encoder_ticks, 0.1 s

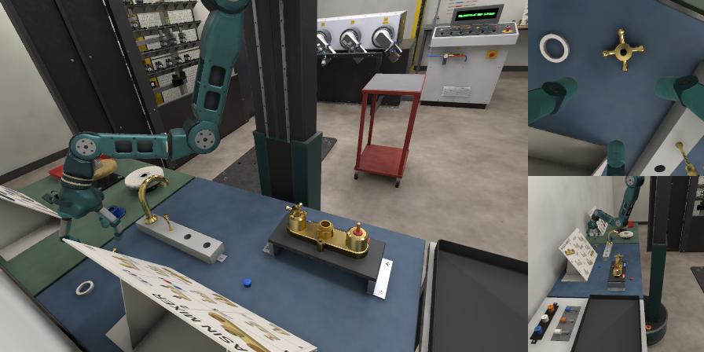R joints 27 16 91 17 -71 155, 498 -178 114, 0 1 -100, -100 4 0, 78, tips 0 -48 153, 41 24 153, -41 24 153. Torso joints 845. Base. Camera 584 503 568, -62 -56 -54, -62 78 -10
2355,2234,3079,2241,1244,3811,78,0,-48,153,41,24,153,-41,24,153,845,0,0,2048

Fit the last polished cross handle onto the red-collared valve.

2374,2269,2941,2220,1358,3826,79,0,-48,153,41,24,152,-42,24,152,845,0,0,2048
